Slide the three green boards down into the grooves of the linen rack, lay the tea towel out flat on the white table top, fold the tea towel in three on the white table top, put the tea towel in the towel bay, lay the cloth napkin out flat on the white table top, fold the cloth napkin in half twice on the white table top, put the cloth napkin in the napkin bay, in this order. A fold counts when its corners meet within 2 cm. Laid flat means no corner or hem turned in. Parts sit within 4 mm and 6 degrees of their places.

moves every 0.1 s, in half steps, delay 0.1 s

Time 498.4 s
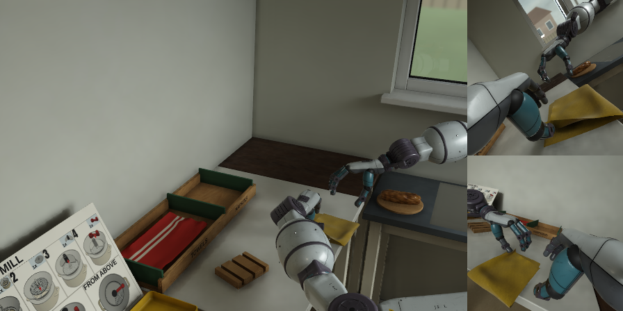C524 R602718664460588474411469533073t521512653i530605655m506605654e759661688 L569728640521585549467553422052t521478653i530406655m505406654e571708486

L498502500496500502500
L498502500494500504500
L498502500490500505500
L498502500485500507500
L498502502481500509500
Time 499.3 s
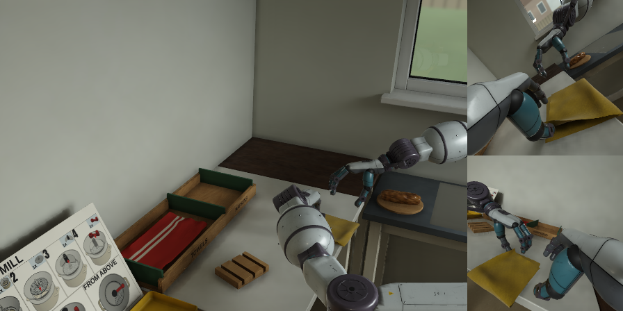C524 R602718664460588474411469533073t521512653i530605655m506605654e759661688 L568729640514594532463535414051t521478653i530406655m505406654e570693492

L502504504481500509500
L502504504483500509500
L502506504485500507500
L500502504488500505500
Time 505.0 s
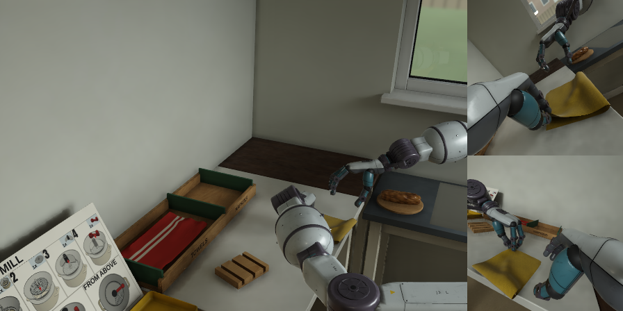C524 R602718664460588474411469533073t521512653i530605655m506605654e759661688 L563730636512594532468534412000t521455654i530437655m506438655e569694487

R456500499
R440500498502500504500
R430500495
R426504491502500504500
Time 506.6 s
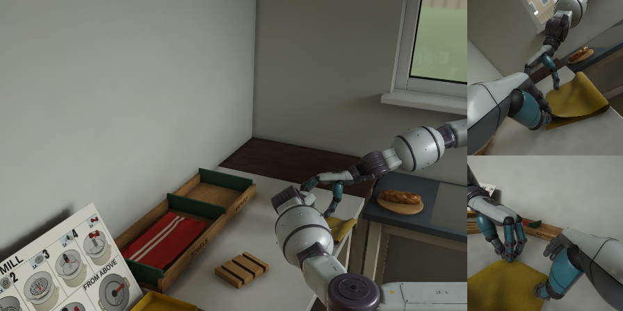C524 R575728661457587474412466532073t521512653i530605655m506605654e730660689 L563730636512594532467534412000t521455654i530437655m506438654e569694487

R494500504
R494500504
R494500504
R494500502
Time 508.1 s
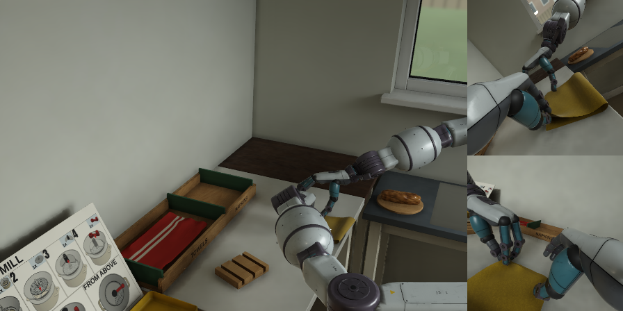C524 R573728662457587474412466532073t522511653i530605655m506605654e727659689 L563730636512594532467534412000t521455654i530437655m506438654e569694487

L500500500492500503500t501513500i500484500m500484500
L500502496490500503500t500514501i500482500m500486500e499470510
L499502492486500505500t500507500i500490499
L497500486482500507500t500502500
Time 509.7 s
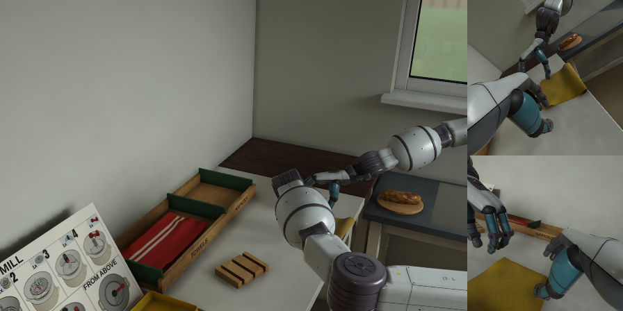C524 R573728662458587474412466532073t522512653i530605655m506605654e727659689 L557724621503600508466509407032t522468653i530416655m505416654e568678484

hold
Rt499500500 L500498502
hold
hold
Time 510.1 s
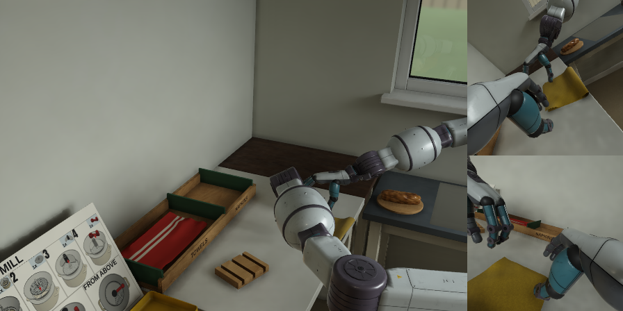C524 R573728662457587474412466532073t521512653i530605655m506605654e727659689 L557721621504599511466512407032t522468653i530416655m505416654e568678483

R500498500 L502498498502496498500t500501500i500499500m500498500
R500494500 L502494498502492498500t500505500i500495500m500495500e501490488
R500488500 L504490496502486496500t500508500i500492500m500492500
R500484500 L506484498502480494500t500510500i500490500m500490500
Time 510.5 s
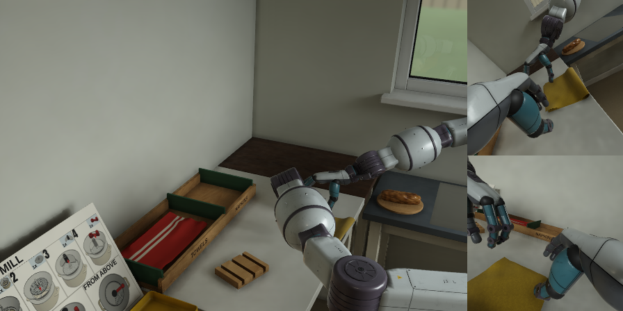C524 R573728662458587474412466532073t521512653i530605655m506605654e728659689 L557721621505599512468513406035t521470653i530414655m505414654e568678481

R500484500t501500500 L508486497502476494500t500511500i500489500m500489500
R498482500 L506484498502474494500t500511500i500489500m500489500
R500482500 L508486499502474494500t500510500i500491500m500491500e502472476
R500484500500502500500 L508488501503474492500
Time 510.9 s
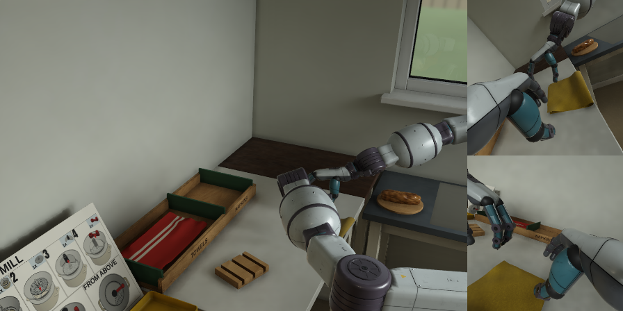C524 R573724662457587474412466532073t521512653i530605655m506605654e728656688 L559718620506599514484515402062t521483653i530401655m505400655e569674477

R502486500500504500500 L506490500503474492500
R502488500500506498500 L506492502503474492500
R504492498498506496500 L506496504504474494500
R506492496498506498500 L506498504504474494500e505470486
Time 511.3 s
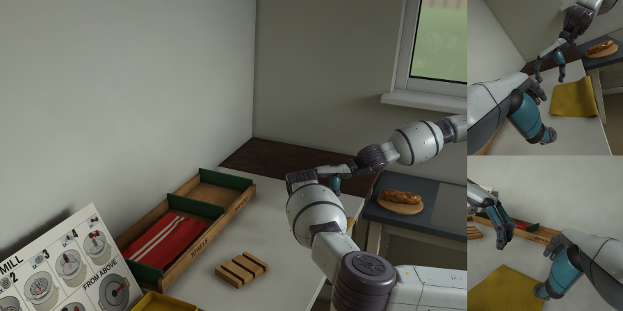C524 R573722663457587475412467534073t522512653i530605655m506605654e729655688 L560716621509598517503517402073t521489653i530396655m505395655e569669473

R508494497498506498500e508506503 L508500507506476494500
R508492497498506498500 L509498511506476494500
R508498497500506496500 L511506515506474494500
R506494496500504498500 L511502519506474496500
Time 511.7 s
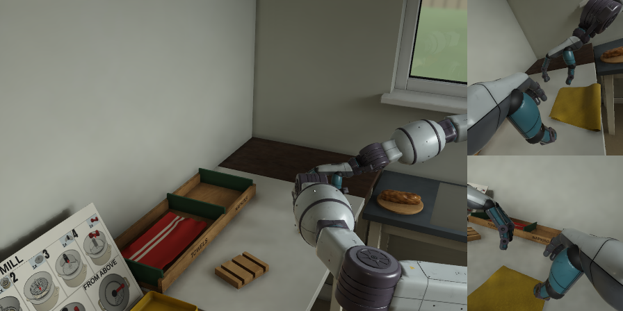C524 R575720662458587476413469539073t522512653i530605655m506605654e730656688 L562716622510597523521520404073t521489653i530396655m505395655e570664471

R510496495498504498500 L513500519506474496500
R512494495498506498500 L515500519506476494500e503478510
R512496495498506496500 L515502519506474494500
R510498495498506496500 L515502519506474494500
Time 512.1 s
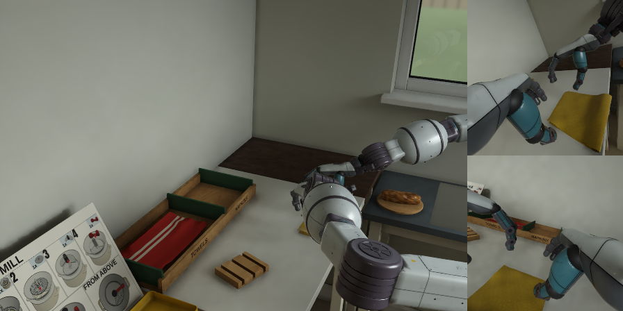C524 R577719661458588477414471543073t522512653i530605655m506605654e732656688 L564716627509595529541523412073t521489653i530396655m505395655e571659474

R511500493 L515502519506474496500
R511500493500504498500 L513502519506474496500
R513502491 L511504517506474494500
R511502489 L511504515506474494500
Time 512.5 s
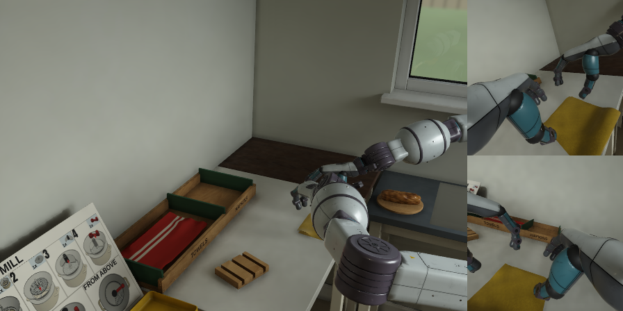C524 R579719660459588477415472545073t522512653i530605655m506605654e733656688 L566716630506594534555525420073t521489653i530396655m505395655e570661476

R511506487 L507504511506474494500e497516516
R511506487 L507504509506476494500
R513510487 L506506504506476496500
R509506487 L506508500508474497500
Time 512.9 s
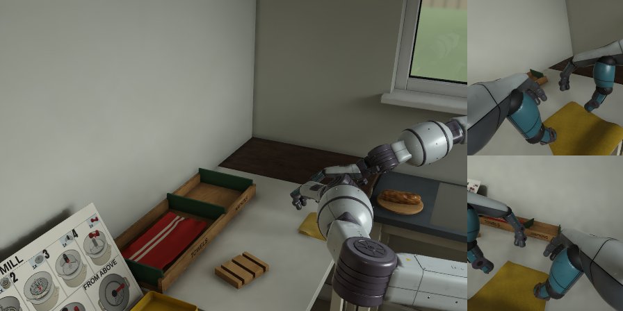C524 R581720657459589478415473546073t522512653i530605655m506605654e735658689 L568717633504592540571526434073t521489653i530396655m505395655e570665480

R509512489 L508524495508474497500e497526510
R507512490 L509532493508476497500
R504512494 L506534494506480498500
R502516498 L504532498504484498500
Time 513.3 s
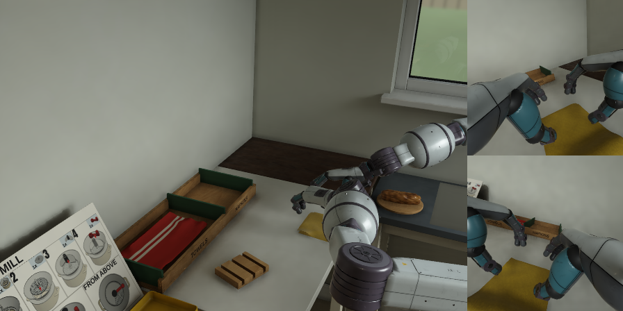C524 R583722655459589478415472545073t522512653i530605655m506605654e736658689 L569720633499589545581527448073t521489653i530395655m505395655e569669481

R500518500 L502528500
R500524500 L502528500500496500500
R500524500 L500524500e500508504
R500520500 L500518500
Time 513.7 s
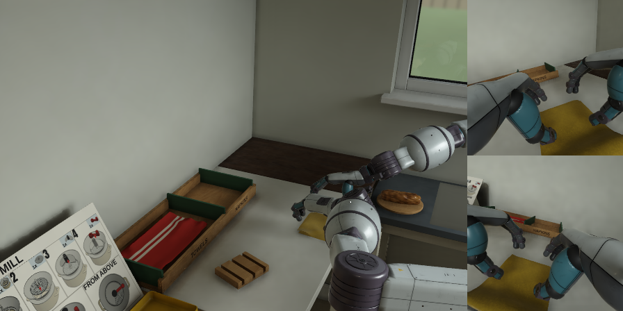C524 R583726655459589478415473545073t522512653i530605655m506605654e735660689 L570726632496588546585528454073t521489653i530396655m505395655e569675482

R500514500 L500514500
R500512500 L502512500
R500510500 L500508500
L500506500
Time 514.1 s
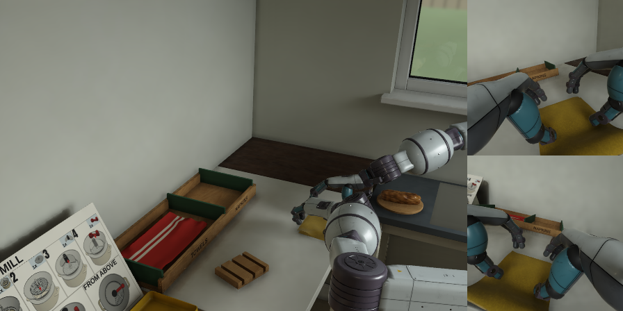C524 R583729655459589478415473545073t522512653i530605655m506605654e735662690 L570729632496588546585528455073t521489653i530396655m505395655e569676483

R500506500
Rt499499500
R500504500 L502506500
R502504498 L504506498
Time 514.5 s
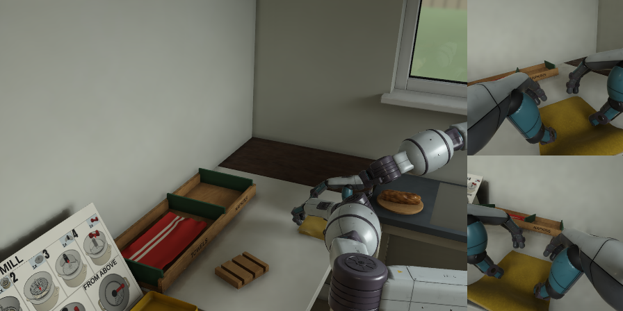C524 R583729655460589477415473545072t522512653i530605655m506605654e734662690 L570730632496589546585527455072t522488653i530396655m505395655e569677483

R506504496500498500500t499498500 L510504497500498502500
R508504495500496500500 L512504495500496502500t499503500
R511504493500496502500 L517504493500496500500t499504500
R510504495500496502500t499496500 L515504491500496500500
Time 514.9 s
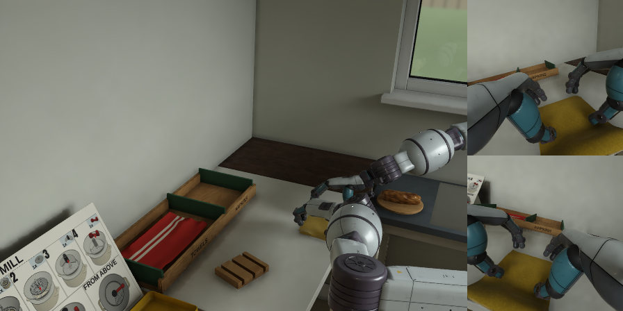C524 R585729654460589477414473544071t522513653i530605655m506605654e736662690 L572730631495589546585528456071t522486653i530396655m505395655e569677483

R508504497 L513504493500496500500t499505500e500498502
R506504498500498500500 L508504497t498505500
Rt499495500 L504504498
R502504500 Lt498505500
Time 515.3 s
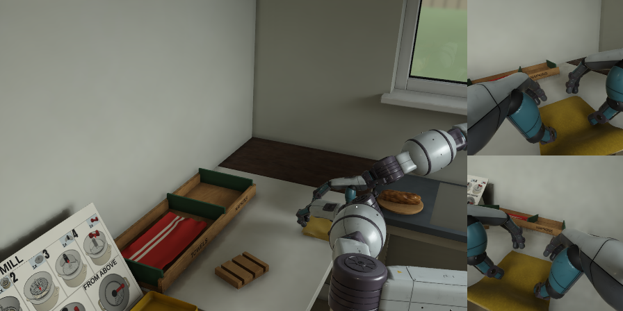C524 R586729653460589476414473542071t522513653i530605655m506605654e737662690 L574730630495589546586527458072t522487653i530396655m505395655e568677483

hold
Rt498495500
hold
Rt498495500
R502504498 L504504498t498505500
R506504498500498500500 L508504497500498502500
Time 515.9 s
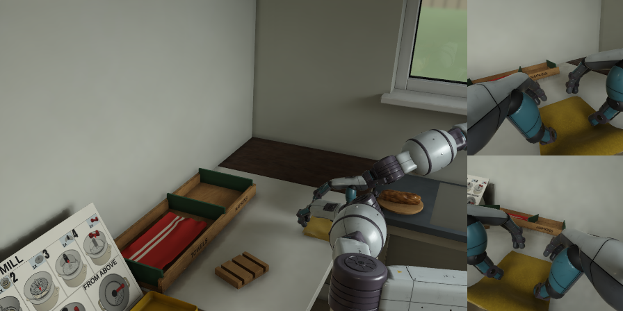C524 R586729653460589476414473542073t522511653i530605655m506605654e737662690 L574730630495589546586527458073t522489653i530396655m505395655e568677483

R508504497500496500500 L511504493500496502500
R508504495 L515506493500496500500t498504499
R510506495502496500500 L515506493500496500500t498503499
R510506495 L513506493
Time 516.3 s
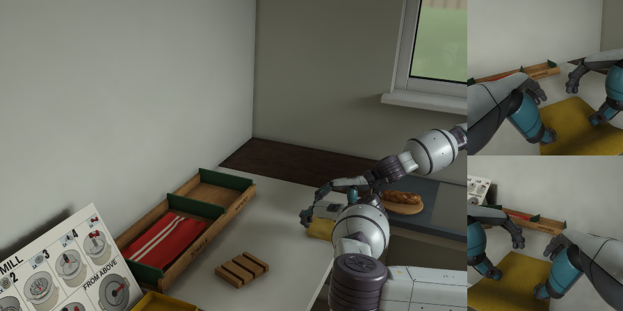C524 R588729652461589475413473541074t521511653i530605655m506605654e738662690 L576730628494589546587527460074t521489653i530396655m505395655e568677483

R510506495500496500500 L513504493500496502500e500498502
R508506497 L510504495
R506506498500498502500 L510504497
R504502498 L506502498500498500500
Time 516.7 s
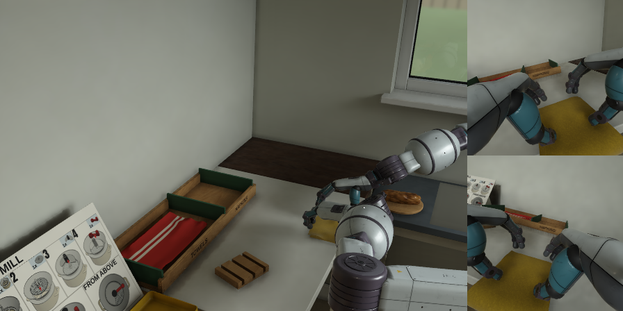C524 R590729651462589474412473539073t522511653i530605655m506605654e740661690 L579730627492588546588528462074t521489653i530396655m505395655e569677483

R502496498 L502496498
R502490500 L500490500t499503501
R502484500 L500482500t499501501
R500476500t500501500 L500474500t501498501e502480500
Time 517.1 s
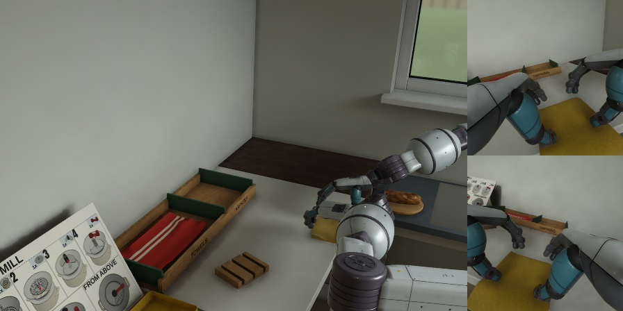C524 R590728651461588474412473538076t520508653i530605655m506605654e741661690 L579728627492588546588528462077t520492653i530396655m505395655e569677483

R500468500t501503500e506488498 L498468500t501497500
R504464498502498504500 L502466498502502504500t501497500
R515466493505500510500 L515468493505502510500
R529472486509502517500 L529470486509502517500
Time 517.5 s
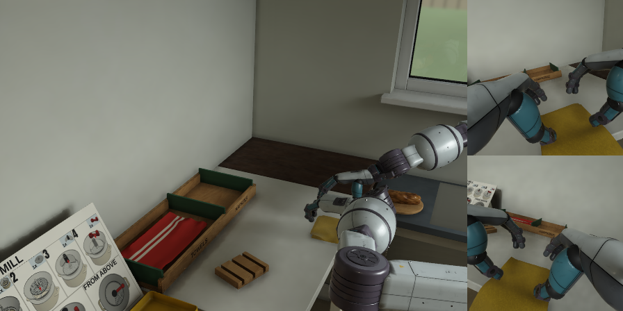C524 R591722650460588475412471538074t521510653i530605655m506605654e743659689 L579722627490588547588530462074t521489654i530395655m505395655e569673483

R543476481509502519500t500501500 L541472481509500521500e500494500
R550482477509500521500 L548482479509500521500
R550490477509500521500 L550490479509502521500e500500506
R550500475509502521500 L548502477509502519500
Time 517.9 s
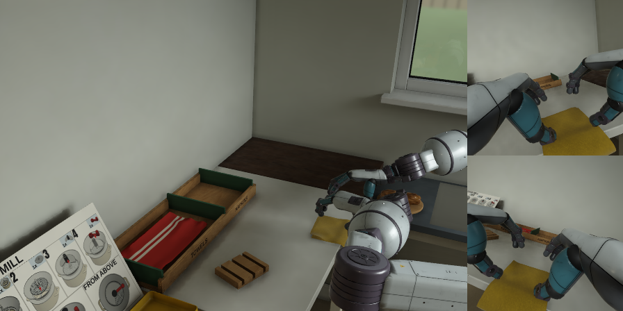C524 R600716646446582482418455536073t521511653i530605655m506605654e757669689 L588717623478582553581546464073t521489654i530395655m505395655e569672482

R550506475509502519500 L548506477509502519500e499510512
R550510475509500519500 L550514477509502519500
R548516477509500519500 L550516477509502521500e501518522
R539520481509502521500 L541522481509500519500
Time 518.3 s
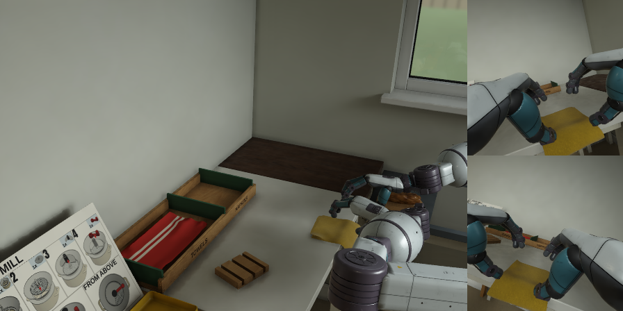C524 R610718642436575487426442534073t521511653i530605655m506605654e768678688 L598718618468575558574559466073t521489654i530395655m505395655e569675485

R531528484509502521500 L531528486509500519500
R521540489507500517500 L521540489507500517500e501534520
R510552495505500512500 L510552495505500514500
R504550496503500508500 L504552498503502510500e501534514
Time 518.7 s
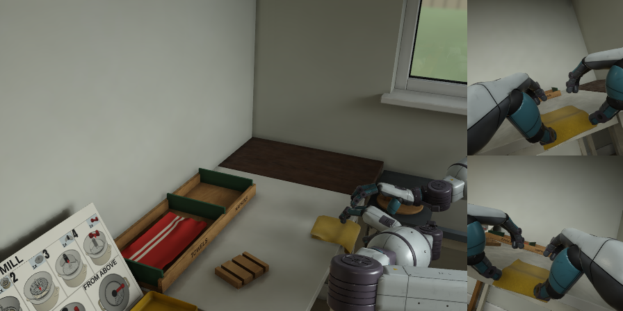C524 R614723640427568492433433531073t521511653i530605655m506605654e772682687 L602723616460568562567568469073t521489654i530395655m505395655e569680488

R502542498502500506500 L502544500502502506500
R502524500e494504502 L502524500502500502500
hold
hold
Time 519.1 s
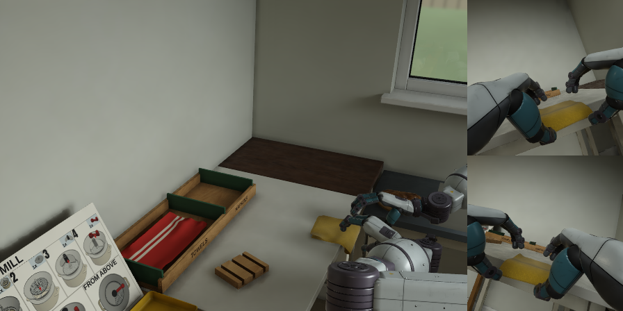C524 R614730640425565492436430531073t521511653i530605655m506605654e771685687 L603730616458565563564571470073t521489654i530395655m505395655e569686490

R500502500500500500500
hold
hold
R498508500502500502500t500498500i500502500m500502500 L498508502502500502500t501503500i500497500m500497500
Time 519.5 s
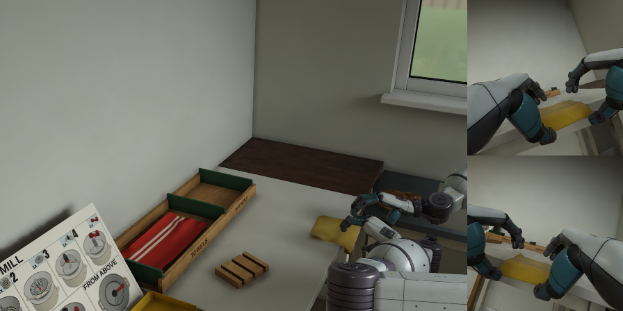C524 R614730640425565492436429530073t521511653i530605655m506605654e770684687 L603730616458565563564571470073t521489654i530395655m505395655e569686491

R496516502502500504500t500495500i500505500m500505500 L496516502502500504500t501506500i500494500m500494500
R489528507504500506500t500492500i500508500m500508500 L488528505503500508500t500509500i500491500m500491500e502514504
R481532511503500508500t500490500i500510500m500510500 L479532509503500510500t500511500i500490500m500490500
R473528512503500508500t500489500i500511500m500511500 L473532512503500508500t500511500i500489500m500489500
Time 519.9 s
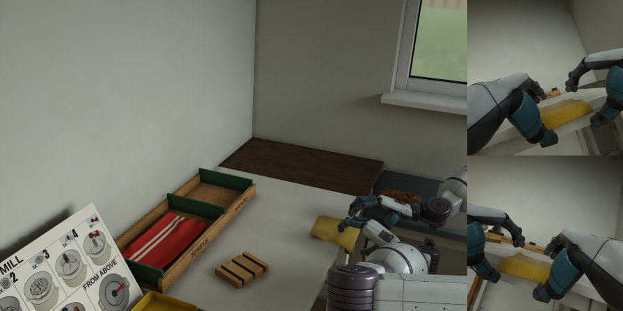C524 R613734641422563494438427529086t521505653i530611655m506611655e768685688 L601734617455562564561574471088t521496654i530387655m505387655e569688491

R467522516504500506500t501491500i500508500m500509500 L467524516504500506500e500510498
R463510516504500504500m500505500 L463510518
R461502517 L463502518
R463496518500500502500 L465496518e499490492
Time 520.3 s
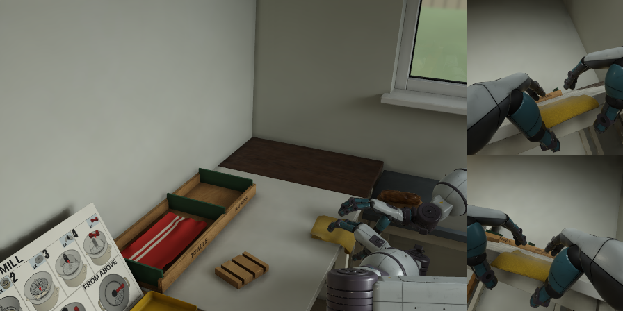C524 R606737644420560495442424527107t522494653i530621655m506622655e760686689 L594738620453559565558577473107t521505654i530378655m505378655e569690491

R467490518500500502500 L467490516502500502500
R479482513502500502500 L479480511
R490476505502500502500 L490476503502500502500e498484496
R498474500502500504500 L498472500502500504500
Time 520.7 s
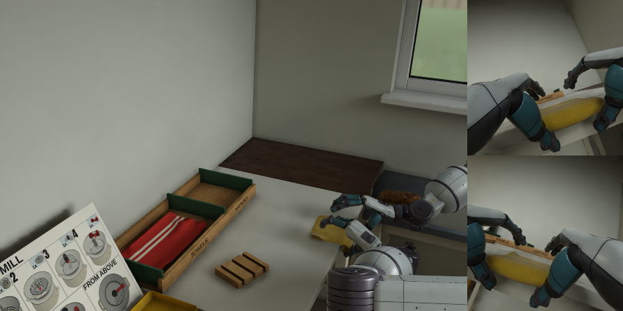C524 R600735646419559495442423527107t522494653i530621655m506622655e755685690 L588735623452558566557577473107t521506654i530378655m505378655e569689490

R502476498502500504500 L502476498502500504500
R504474498502500504500 L502476500502500504500
R504472498504500504500 L502472500504500504500e500484500
R504472498504500506500 L504470498504500506500
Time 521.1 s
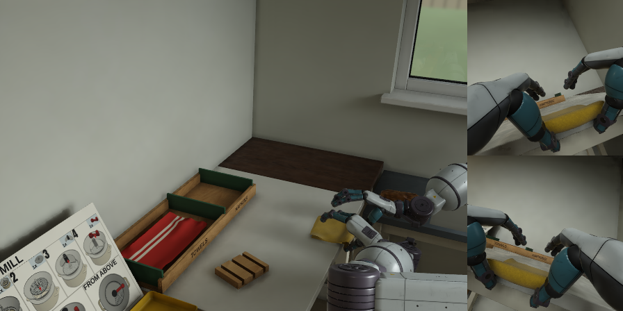C524 R600729646418557496444421526107t522494653i530621655m506622655e756684690 L589730622451556566555579474107t521506654i530378655m505378655e569686489

R502472498504500506500 L504470498504500506500
R502474498502500506500 L502474500502500506500
R500474500502500506500 L500474500502500506500e500484502
R500480500502500504500 L500480500502500504500
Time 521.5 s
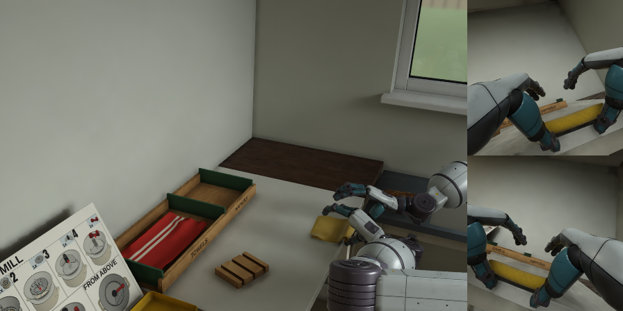C524 R601723646415553497448418524107t522494653i530621655m506622655e758683690 L589723622448552567551582476107t521506654i530378655m505378655e569682489

R500486500 L502486500
R500492500
L500498500
hold
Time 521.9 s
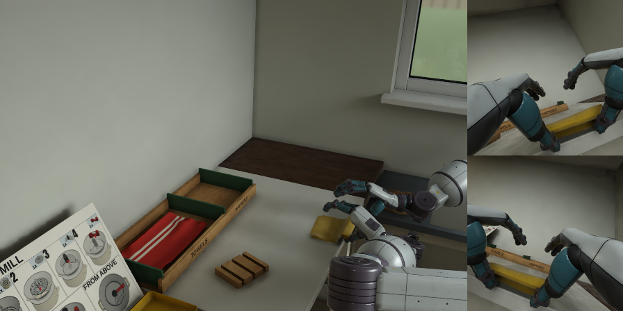C524 R601721646415552497449417524107t522494653i530621655m506622655e759683690 L589721622448552568551583476107t521506654i530378655m505378655e569681489

hold
R502504500t500503500i500497500m500497500 L502504500t500498500i500502500m501503500
R504506498t500505500i500495500m500495500 L504508498t500497500i500504500m501505500
R506508498 L504510498t500497500m500505500
R504508498t499504500i500496500m500495500 L504508498t500497500i500503500m500505500
R504506498t499504500i500495500m500495500 L504506498t500497500i500503500m500505500
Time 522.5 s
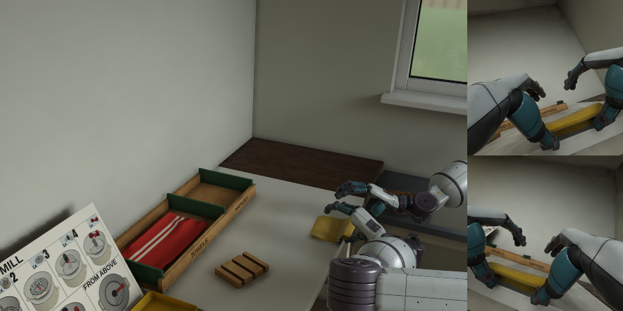C524 R602722646415552497449417524097t522499653i530616655m506617655e759683690 L590723622448552568551583476099t521502654i530382655m506383655e569683489

R502506498t500504500m500495500 L504506498i500503500m500505500e500498504
R504506498t500504500i500495500m500495500 L504506498t500497500i500503500m500505500
R504508498t500504500i500495500m500495500 L504506498i500503500m500505500
R504506498t500504500i500495500m500495500 L504506498t500498500i500503500m500505500
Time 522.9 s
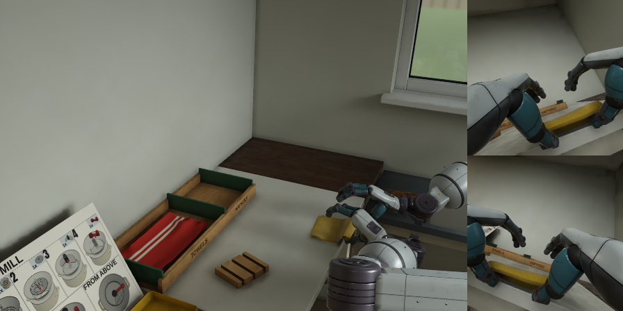C524 R602723645415552497449417524088t522503653i530611655m506611655e760684690 L591724622448552568551583476092t522499654i530386655m506389655e569683490

R502506498t500504500i500495500m500495500 L502506498t500498500i500503500m500505500
R502506498t500504500i500495500m500495500 L502506498i500504500m500505500
R504506498t500504500i500495500m500495500 L502506498t500498500m500505500
R504506498t500504500i500495500m500495500 L504506498t500498500i500504500m500505500
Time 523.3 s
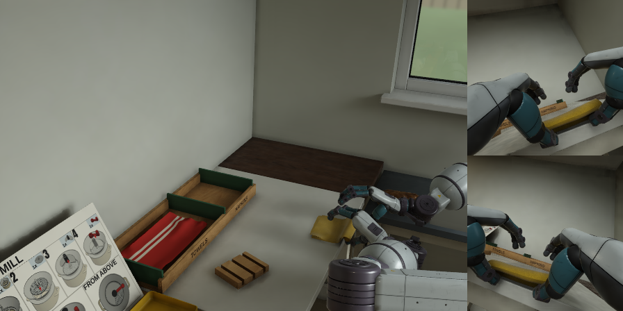C524 R603725645415552497449417524076t521508653i530604655m506605655e760684690 L591725621448552568551583476084t522496654i530390655m506395655e569684490

R504506498t500504500i500495500m500495500 L504506498i500504500m500505500
R502506498t500504500i500495500m500495500 L504506498t500498500i500504500m500505500
R502506498t500504500i500495500m500495500 L504508498i500504500m500505500
R502506498t500504500i500495500m500495500 L504508498t500498500i500504500m500505500
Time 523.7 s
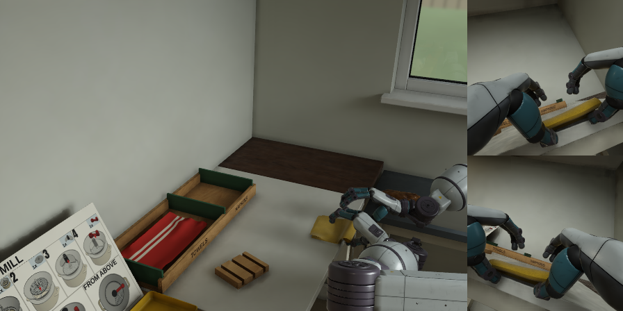C524 R604726645415552497449417524065t522513653i530598655m506598655e760685690 L592726621448552568551583476076t522494654i530395655m506402655e569685490

R504506498t500504500i500495500m500495500 L504508498t500498500i500504500m500505500
R504506498t500505500i500495500m500495500 L502506498t500497500i500504500m500505500e500498504
R504506498t500505500i500495500m500495500 L504506498i500505500m500505500
R504506498t500505500i500495500m500495500 L504504498t500497500i500505500m500505500
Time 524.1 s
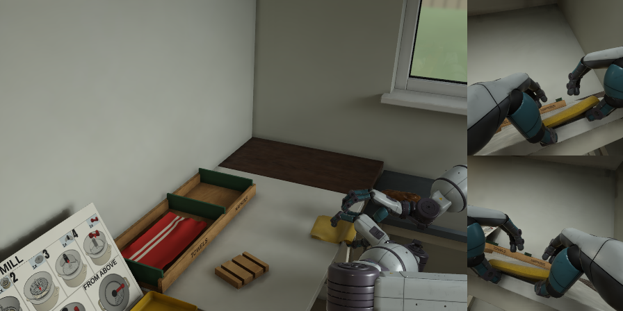C524 R604727644415552497449417524052t522518653i530591655m506591655e760685690 L593728621448552568551583476066t522492654i530400655m506409655e569686491

R502506498t500505500i500495500m500495500 L504506498t500497500i500505500m500505500
R502506498t500505500i500495500m500495500 L502506498t500496500i500506500m500505500
R502506498t500505500i500495500m500495500 L502506498t500496500i500506500m500505500
R504506500t500505500i500495500m500495500 L502506498t500496500i500506500m500505500
